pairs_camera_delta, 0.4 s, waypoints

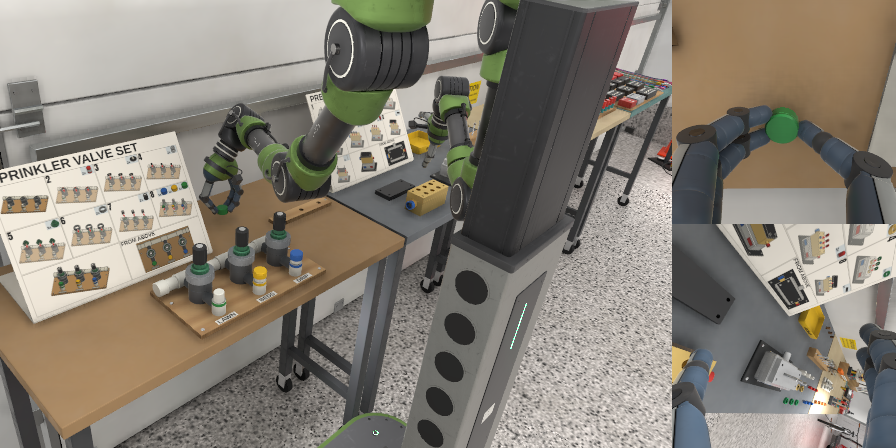R 265 -252 1684, -15 11 98, 2 -99 11, 126, tips 0 -75 146, 12 74 147, -12 74 147. L -301 -45 1492, -8 84 54, -78 28 -56, 21, tips 0 19 145, 12 -19 146, -12 -19 146. Camera 792, 11 -86 -50

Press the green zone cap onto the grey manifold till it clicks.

R: position x=+0 y=+0 z=+0 index index_x=+0 index_y=+0 index_z=+0 middle middle_x=+0 middle_y=+0 middle_z=+0 | L: position x=+26 y=+8 z=-11 rotation rx=-0.2 ry=+0.9 rz=+0.5 grip=-15 thumb thumb_x=+0 thumb_y=-10 thumb_z=-3 index index_x=+0 index_y=+8 index_z=-3 middle middle_x=+0 middle_y=+9 middle_z=-3
